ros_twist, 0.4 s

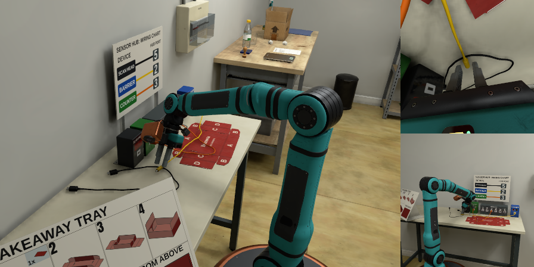R 230 -476 32, 42 13 -90, -30 95 0, 24. Base. Camera 893 516 767, -58 -68 -45, -77 63 5

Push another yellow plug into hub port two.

twist: {linear: {x: 0.005, y: 0.003, z: -0.025}, angular: {x: 0.00, y: 0.00, z: 0.00}}
gripper: {position: 0.024}
cmd_vel: {linear: {x: 0.000, y: 0.000}, angular: {z: 0.000}}
